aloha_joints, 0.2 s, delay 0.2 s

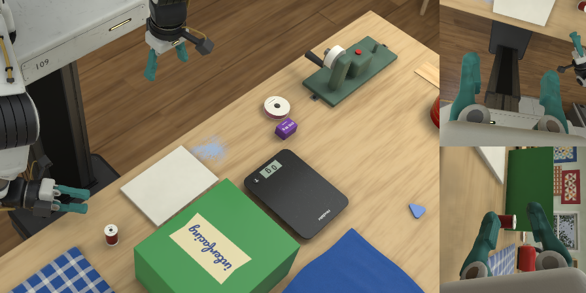R joints 17 98 -14 104 -64 -103 -113, 335 -172 64, 68 71 -16, 0 23 97, 32. L joints -20 3 3 129 0 48 23, 342 61 351, 0 0 -100, 0 -100 0, 72. Torso joints 892. Camera 949 -476 1149, -38 47 -79, 69 72 9
[-0.344, 0.058, 0.049, 2.250, -0.003, 0.838, 0.396, 1.00, 0.295, 1.718, -0.242, 1.822, -1.120, -1.802, -1.981, 0.44, 0.892]

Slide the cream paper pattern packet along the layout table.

[-0.349, 0.398, 0.042, 2.204, -0.027, 0.540, 0.400, 1.00, 0.505, 1.809, -0.165, 1.885, -1.266, -1.798, -2.147, 0.44, 0.889]
